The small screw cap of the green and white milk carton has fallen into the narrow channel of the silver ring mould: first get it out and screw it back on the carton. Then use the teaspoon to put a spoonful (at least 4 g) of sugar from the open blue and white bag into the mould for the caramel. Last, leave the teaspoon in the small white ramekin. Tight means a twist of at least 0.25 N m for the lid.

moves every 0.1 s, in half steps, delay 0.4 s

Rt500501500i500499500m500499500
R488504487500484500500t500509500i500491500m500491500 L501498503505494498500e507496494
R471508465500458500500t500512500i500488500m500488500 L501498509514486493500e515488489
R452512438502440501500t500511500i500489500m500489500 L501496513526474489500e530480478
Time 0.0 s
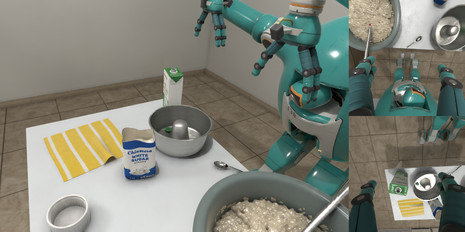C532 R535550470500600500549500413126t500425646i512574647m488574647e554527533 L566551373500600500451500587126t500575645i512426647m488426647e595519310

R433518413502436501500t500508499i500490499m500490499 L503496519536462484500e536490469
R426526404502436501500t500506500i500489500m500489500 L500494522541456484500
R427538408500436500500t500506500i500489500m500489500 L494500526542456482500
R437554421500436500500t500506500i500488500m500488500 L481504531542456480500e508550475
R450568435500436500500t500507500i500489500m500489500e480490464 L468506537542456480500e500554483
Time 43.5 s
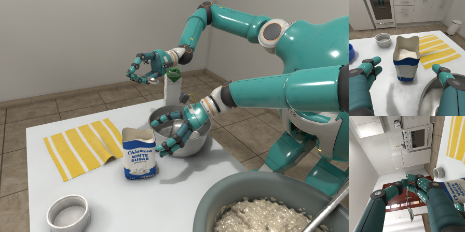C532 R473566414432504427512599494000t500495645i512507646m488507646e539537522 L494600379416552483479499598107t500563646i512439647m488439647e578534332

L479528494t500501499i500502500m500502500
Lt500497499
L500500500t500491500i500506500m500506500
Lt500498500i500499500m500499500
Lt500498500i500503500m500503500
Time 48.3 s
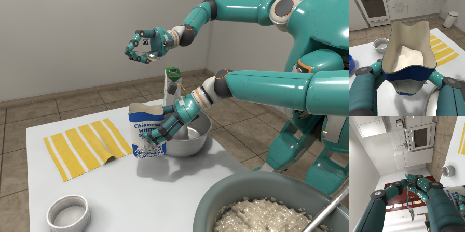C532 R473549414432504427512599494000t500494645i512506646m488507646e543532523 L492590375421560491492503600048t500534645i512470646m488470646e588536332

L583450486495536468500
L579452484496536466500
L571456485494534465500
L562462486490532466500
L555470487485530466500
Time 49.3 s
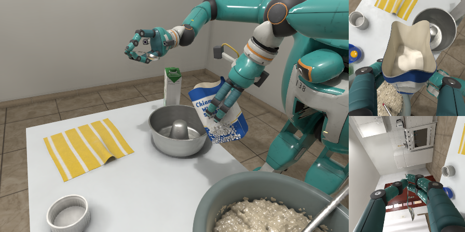C532 R473549414432504427512599494000t500494645i512506646m488507646e543532523 L533568368472595516553501585048t500534645i512470646m488470646e605503309

L513496499476510473500
L509498499477504476500
R510510497 L504498500478502478500
R523524492 L503502499478500478500
R538542485 L500502500478500478500
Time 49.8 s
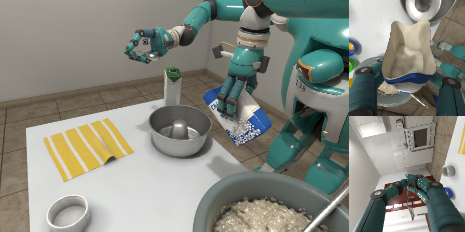C532 R473549414432504427512599494000t500494645i512506646m488507646e543532523 L541566365502600498570500572048t500534645i512470646m488470646e598499318

R552554482500502500500 L497504501478500478500
R560562485 L497502503480500481500
R563562487498502499500 L497502503480500481500e473504567
R564562485498502499500 L497502503478500478500e477502575
R563562482498502499500 L497504501478500478500e478506577
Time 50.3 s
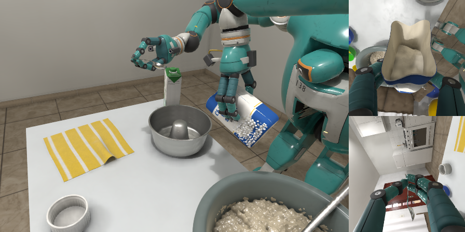C532 R479556412432504427512599494000t500494645i512506646m488507646e543536523 L542566365522595478571500571048t500534645i512470646m488470646e590499332

R564564480500502500500 L497506501478500478500e480518576
R561560481500502500500 L497504501478500480500e485524576
R544544487 L499502504484500487500t500476493i500519495m500519495
R519518495
hold
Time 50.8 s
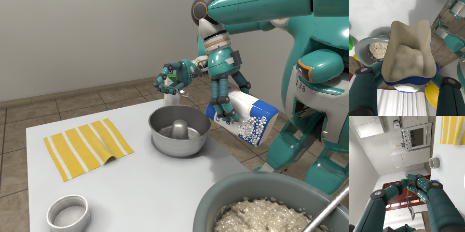C532 R496573407430504429513599493000t500494645i512506646m488507646e546551521 L542567365539583461570500571048t500534645i512470646m488470646e583501350

L501500498
R500500500
hold
hold
R500500500
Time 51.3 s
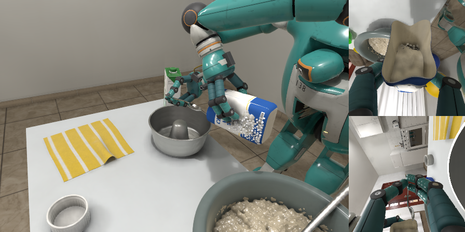C532 R503580405430504429513599493000t500494645i512506646m488507646e549561519 L542567365546576454570500571047t500534645i512470646m488470646e581505361

hold
L500498500499500497500
Rm500481490
hold
hold
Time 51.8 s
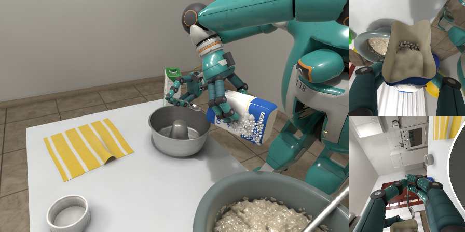C532 R503580405430504429513599493000t500494645i512506646m488507646e549561519 L542567365546576454570501571047t500534645i512470646m488470646e581505361

hold
hold
hold
hold
hold
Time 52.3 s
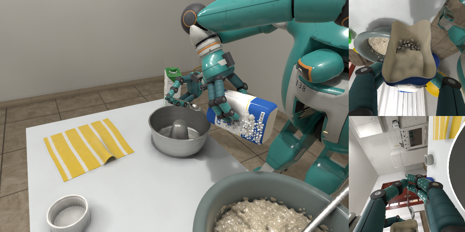C532 R503580405430504429513599493000t500494645i512506646m488507646e549561519 L542567365546576454570500571047t500534645i512470646m488470646e581505361

R510498491
R521496480
R530498473497500497500
R534502468
R535504467496500499500
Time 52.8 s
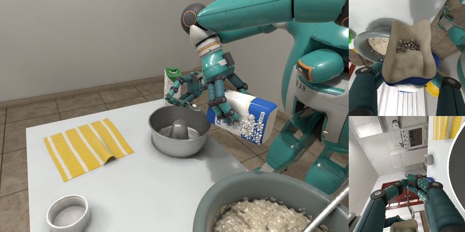C532 R503580405430504429513599493000t500494645i512506646m488507646e549561519 L542567365546576454570500571047t500534645i512470646m488470646e581505361

R532504468
R530504469
R532502469
R532500469
R532498469e496520466
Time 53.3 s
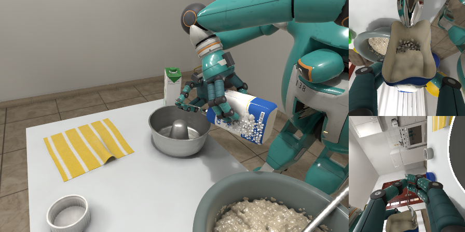C532 R512580397430503429514598490000t500494645i512506646m488507646e549568513 L542567365546576454570500571047t500534645i512470646m488470646e580505361

R531498471
R528498472
R528498472
R528498472
R526494474
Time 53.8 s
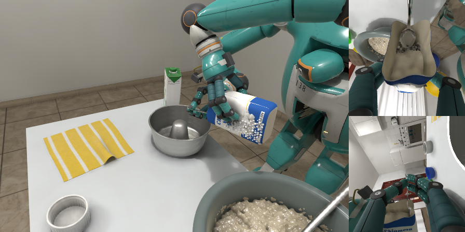C532 R520580388430503429514598490000t500494645i512506646m488507646e550575505 L542567365546576454570500571047t500534645i512470646m488470646e580505361

R519488480
R511482489
R503480499502500501500
R496478505
R490480509502500501500
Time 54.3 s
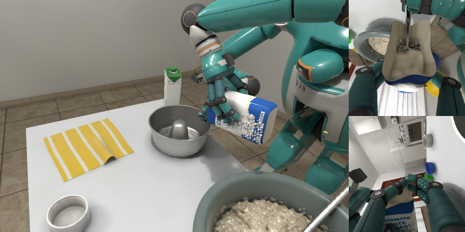C532 R527579381430503429514598490000t500494645i512506646m488507646e550581496 L542567365546576454570500571047t500534645i512470646m488470646e580505361

R483488515501500503500
R479496520501500503500
R475502525
R472502528502500501500
R470504531
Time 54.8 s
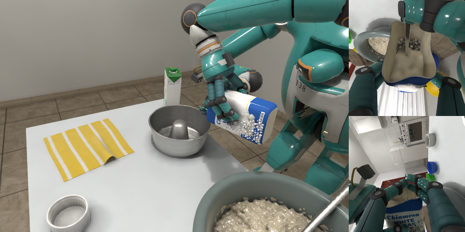C532 R526574382430504429514599492000t500494645i512506646m488507646e548580495 L542567365546576454570500571047t500534645i512470646m488470646e581505361

R470506533501500503500
R466506536
R464504537
R461502538
R461502538
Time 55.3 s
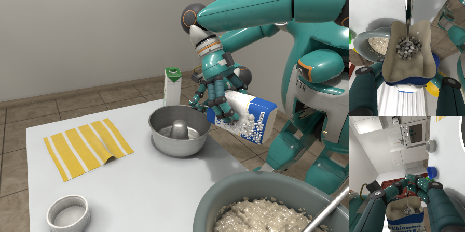C532 R519575389430504429512599493000t500494645i512506646m488507646e547574503 L542567365546576454570500571047t500534645i512470646m488470646e581505361

R461502538e499460534
R464502535502500501500e499462530
R477500521
hold
hold
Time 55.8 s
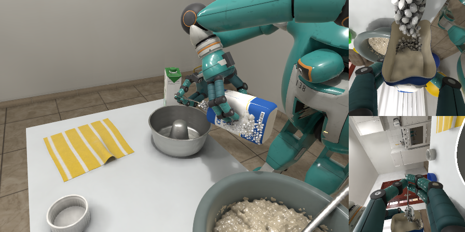C532 R509576399430503429511599493000t500494645i512506646m488507646e548565514 L542567365546576454570500571047t500534645i512470646m488470646e581505361

hold
hold
hold
hold
hold
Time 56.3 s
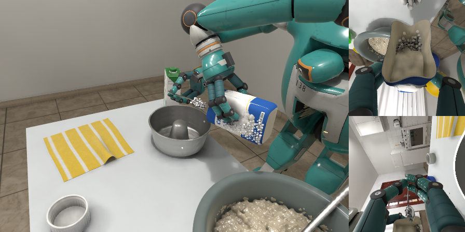C532 R505576403430504429511599494000t500494645i512506646m488507646e548560518 L542567365546576454570500571047t500534645i512470646m488470646e581505361

hold
R492498510 L500498500506500507500e505478487
R484498517 L501496498513500511500
R477500525 L503492497517500517500
R472504532 L505494498522500522500
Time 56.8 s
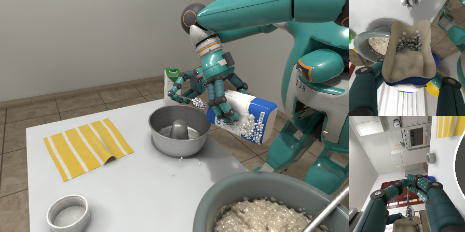C532 R505576403430504429511599494000t500494645i512506646m488507646e548560518 L542567365546576454570500571047t500534645i512470646m488470646e581505361

R477510536500506500500 L503492497525500525500e530452430
R487514533498512499500 L503494497526500526500e534456432
R496518533498520499500 L503492499526500526500
R505520532500526500500 L501492498525500525500
R510524530501530498500 L498496499525500523500
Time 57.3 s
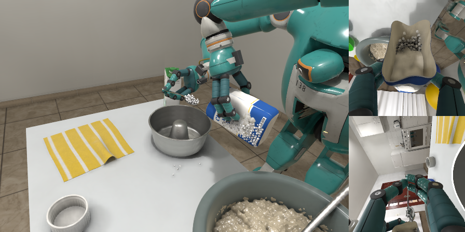C532 R500576409429504429511599494000t500494645i512506646m488507646e549556522 L542567365534588466571500571047t500534645i512470646m488470646e584496351

R510522528498530499500 L492496499525498525500
R512524529498530499500 L483496500522492526500
R513524531498530499500 L476500501519486529500
R513524531498530499500 L461508506515478532500
R512524529500530500500 L448514507515472532500
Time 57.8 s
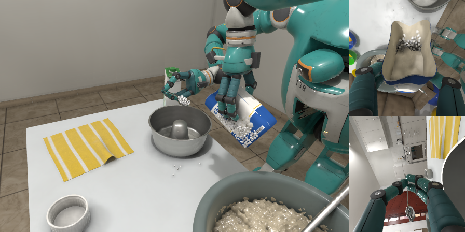C532 R500582418416504446510599491000t500494645i512506646m488507646e553562523 L541566365511599489571500571047t500534645i512470646m488470646e593488333

R510524523500530500500 L439522508513470533500
R508520518500526500500 L434530510512468535500
R504514512512516503500 L430536513512468535500e482510519
R501510509524504505500 L428540514509466536500e475510531
R496504505530498506500i500480489m500480489 L427542516507464535500
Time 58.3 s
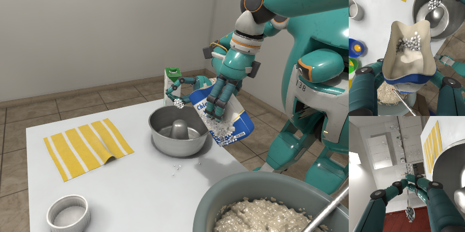C532 R503588427404504471508599488000t500494645i512506646m488507646e560575519 L530568366483599504555506583047t500534645i512470646m488470646e599489323

R496500500534494507500e478476506 L426546518509464536500
R498500495536492506500 L424548517509464536500
R497498492536492506500 L424548519509464536500
R498496488538494508500 L424548524509464538500
R498494482541494510500 L426550524509464538500
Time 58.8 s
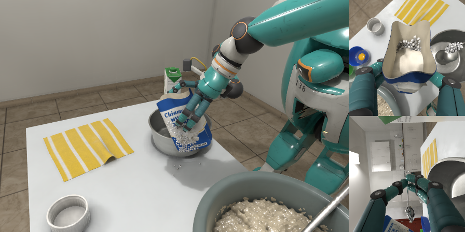C532 R503591430402504480503600505000t500494645i512506646m488507646e562579515 L510578370452588502523511597047t500534645i512470646m488470646e594492329

R503492477545494511500 L437552518508468533500
R503490475548494515500 L451554510507474526500e481586548
R507488473550496516500 L466556504502486516500e488572541
R507486471550496516500 L478558500e494562530
R508488469550496516500 L489560496499498504500e498558521
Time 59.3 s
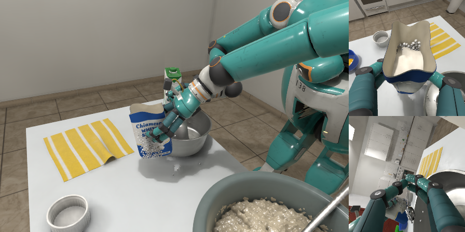C532 R503590426403505475495591541000t500494645i512506646m488507646e556574515 L490592376428569489489503599047t500534645i512470646m488470646e583509342

R509488467550496516500 L494554498e502550518
R509488467550496516500 L498540499
R508488473546496514500 L501524498
R504494484529498509500 L501510498500500500500
R502498494 L502504501
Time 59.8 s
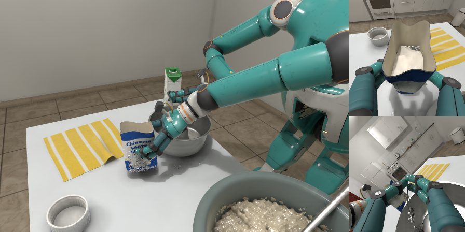C532 R504587418404503473481561577000t500494645i512506646m488507646e550573508 L483607376423562484479500598047t500534645i512470646m488470646e580528352

hold
hold
hold
hold
hold
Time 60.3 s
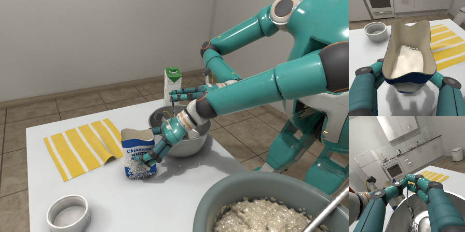C532 R506585413404503472475536590000t500494645i512506646m488507646e546573502 L483612376423562484479500598047t500534645i512470646m488470646e581534353

hold
hold
hold
R500500500502500501500
hold
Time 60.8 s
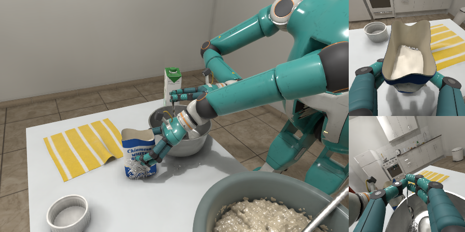C532 R506585413404503472475537590000t500494645i512506646m488507646e546573502 L483612376423562484479500598047t500534645i512470646m488470646e581534353

hold
hold
hold
hold
hold
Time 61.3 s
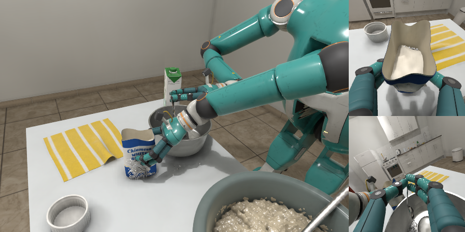C532 R506585413404503472475536590000t500494645i512506646m488507646e546573502 L483612376423562484479500598047t500534645i512470646m488470646e581534353

hold
Lt500486497i500511498m500511498
Lt500499500i500501500m500501500
Lt500501500i500499500m500499500
Lt500502500i500498500m500498500
Lt500502500i500497500m500497500
Lt500506500i500492500m500492500
Lt500516500i500482500m500482499
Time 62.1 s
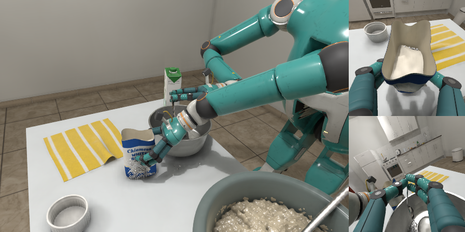C532 R506585413404503472475536590000t500494645i512506646m488507646e546573502 L483612376423562484479500598049t500535645i512470646m488469647e581534353

Lt500523500i500477500m500477499
Lt500514500i500484500m500484500
Lt500505500i500493500m500493500
Lt500499500
hold
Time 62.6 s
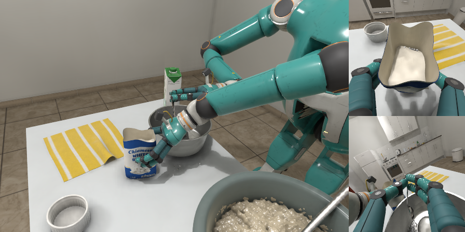C532 R506585413404503472475536590000t500494645i512506646m488507646e546573502 L483612376423562484479500598067t500544645i512460646m488460647e581534353

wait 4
L504494500
L513478501
R498494499497502497500 L525456503
R496482500491506490500 L534436507
R493468501483514483500 L542426504
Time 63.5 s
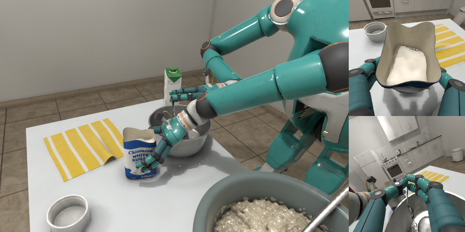C532 R506585413404503472475536590000t500494645i512506646m488507646e546573502 L483612376423562484479500598096t500557645i512445647m488445647e581534353

R487454501476520473500 L547422495e512416459
R474448496475522471500 L554422478e521414452
R452448485478520474500 L559420459e533414438
R431450474481516477500 L562420441e545416430
R414454468484514481500 L566424432e556422425
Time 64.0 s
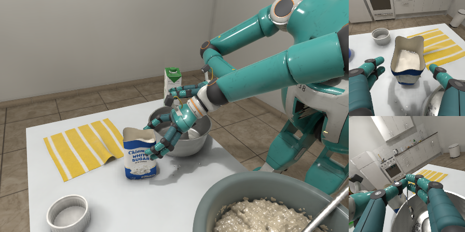C532 R505582414403508477482543588000t500494645i512506646m488507646e545573500 L490599377423561484480500598096t500557645i512445647m488445647e581521346

R404450464483514483500 L566418427e568420426
R404454460483514483500 L568422426e578426428
R408454455485512483500 L568422426e586428435
R413456448485512483500 L568424426e592436442
R423462444485512483500 L566422425e603442442
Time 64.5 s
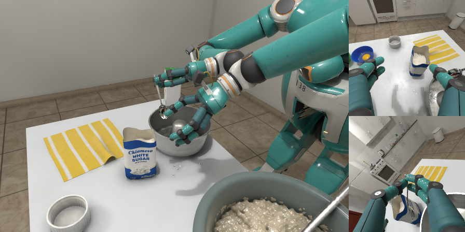C532 R490569409404527490509561579000t500494645i512506646m488507646e538570488 L506578365422561484480500598096t500557645i512445647m488445647e591498329

R433468435488510487500 L566418421e617448445
R443478428491508490500 L568422422e622456454
R449482417491506490500 L569424424e626462464
R456484411490506492500 L554436440e604474477
R462490407492506493500 L527468470e554488489
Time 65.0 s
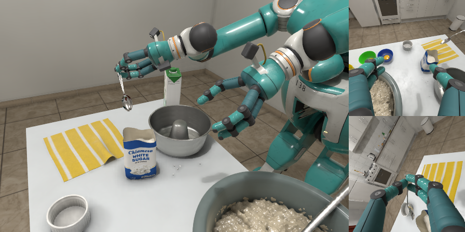C532 R466557397409541497529569567000t500494645i512506646m488507646e530561467 L525556345422561484480500598096t500557645i512445647m488445647e615480311

R466496411494506493500 L506494491
R470498424495504496500
R475496432495504496500
R484494448
R493496474498502499500
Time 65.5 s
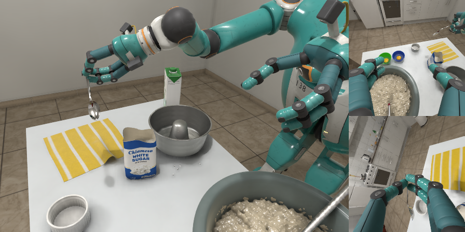C532 R453553375414550499541571558000t500494645i512506646m488507646e530548440 L540540329423561484480499598096t500557645i512445647m488445647e642472303

hold
hold
hold
hold
hold
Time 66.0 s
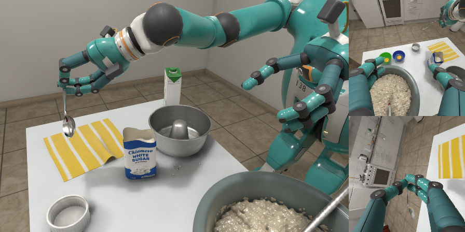C532 R447552359416554501546571554000t500494645i512506646m488507646e538533420 L539540329423562484479500598096t500557645i512445647m488445647e642472303

R497506497 L498504499
R493522495e497510492 L496518499501500498500e497542475
R494540493501498498500e483538500 L497534497e494582455
R494556498501500496500e470568510 L499548493e492604450
R498548499e467574513 L496548499502500501500e492608456
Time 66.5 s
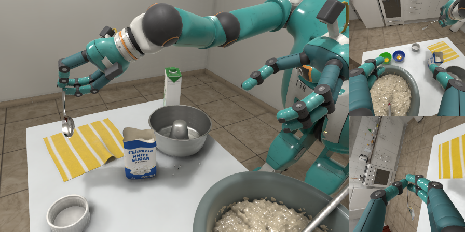C532 R447552359416554500546571554000t500494645i512506646m488507646e538533420 L539540329423562484479500598096t500557645i512445647m488445647e642472303

R500548500e471572512 L499552502e490610460
R500542500e477564510 L502546501e491598468
R500538500e479558509 L502540501e492582477
R500534500e482554508 L500536500e492574482
R502536501e483552506 L500538500e491574484
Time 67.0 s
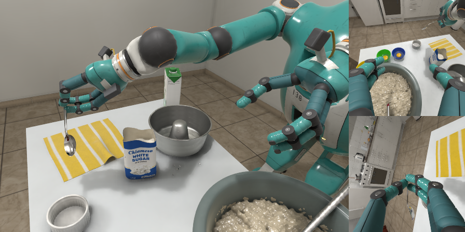C532 R446564358417556501547569555000t500494645i512506646m488507646e533545421 L538550328424563485479499598096t500557645i512445647m488445647e640493293

R500536500t500522487i500481490e485550505 L500536500e493572486
R500536500499500502500e487550506 L500538500e490574487
R500534500e490546504 L500536500497500501500e492566488
R500532500e490542503 L500536500e491562490
R500536500e490542503 L499538502e491568490
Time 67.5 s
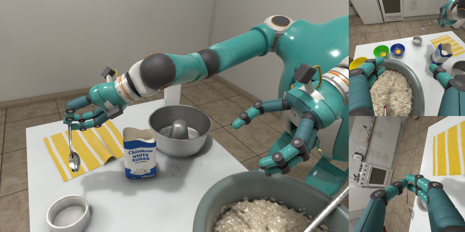C532 R446576358417555500547570554000t500494645i512506646m488507646e527561423 L539562328424563485479499598096t500557645i512445647m488445647e637516287

R500536500e490542504 L500538500e491570490
R500538500e490542504 L500538500e491574490
R500532500e490540504 L502534501499500502500e488574491
R500524500499500502500e490534503 L501526503e488570493
Re492518503 L500514500e489554496
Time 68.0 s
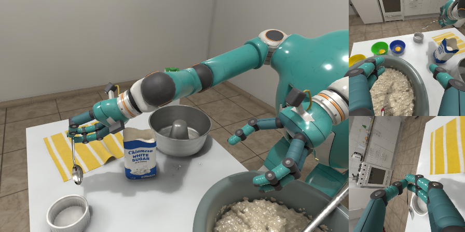C532 R446585358416554500546570554000t500494645i512506646m488507646e524574424 L539572328423562484479500598096t500557645i512445647m488445647e635535284

L500504500e493532495
hold
R500502500
hold
R500502500
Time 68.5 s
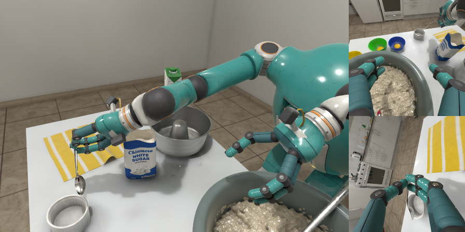C532 R446593358416554500545571554000t500494645i512506646m488507646e522583425 L539580329423562484480500598096t500557645i512445647m488445647e632553281

R497506497
R487516489
R478528480
R469540475497500501500
R471552476
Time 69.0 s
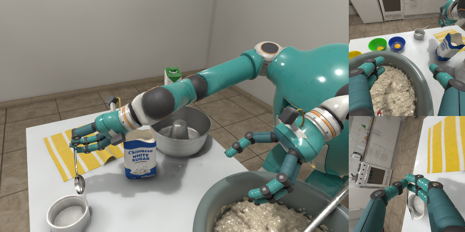C532 R446592359416554500545571554000t500494645i512506646m488507646e522582425 L539579329423562484479500598096t500557645i512445647m488445647e631554281

R482558480498500499500
R491558484
R497552490
R500542494
R502534494
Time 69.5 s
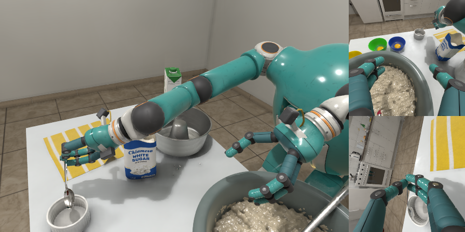C532 R440601354416554500545572553000t500494645i512506646m488507646e525581418 L539579329423562484479500598096t500557645i512445647m488445647e631554281

R503524493
hold
hold
hold
hold
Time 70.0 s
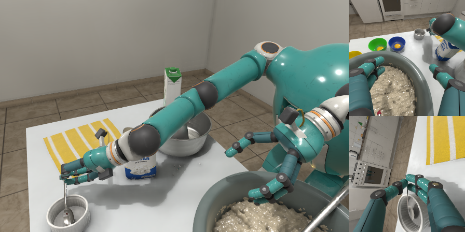C532 R439613351416554500546572553000t500494645i512506646m488507646e529583414 L539579329423562484479500598096t500557645i512445647m488445647e631554281

Rt500513494i500489495m500489495
Rt500501500i500499500m500499500
Rt500499500i500501500m500501500
Rt500498500i500502500m500502500
Rt500497499i500503499m500503499
Rt500492499i500507499m500507499
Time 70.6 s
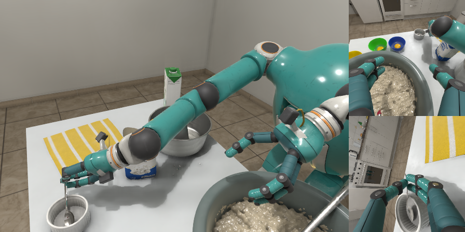C532 R439615350416554500546572553000t500494645i512506646m488507646e530584413 L539580329423562484479500598096t500557645i512445647m488445647e631554281

Rt500487500i500511500m500511500
Rt500490501m500509501
hold
Rt500498500
hold
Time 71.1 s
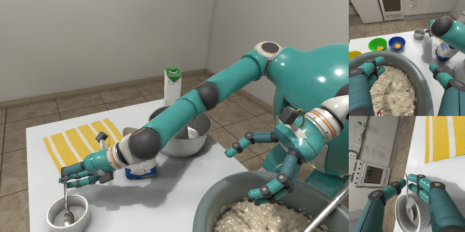C532 R439615350416554500546572553005t500489645i512510646m488511646e530584413 L539580329423562484479500598096t500557645i512445647m488445647e631554281

hold
R504498501
R510494502
R517486500
R525474501
R525456503
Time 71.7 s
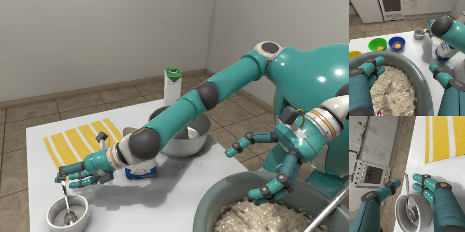C532 R439615350416554500546572553024t500479645i512520646m488520646e530584413 L539580329423562484479500598096t500557645i512445647m488445647e631554281

R514428501
R508408501
R510404502
R513404510
R522404515
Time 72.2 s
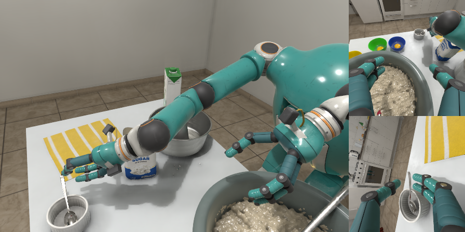C532 R445607351416554500545572553024t500479645i512520646m488520647e527586417 L539580329423562484479500598096t500557645i512445647m488445647e631554281

R528402522
R532398528
R528418526
R516456513
hold
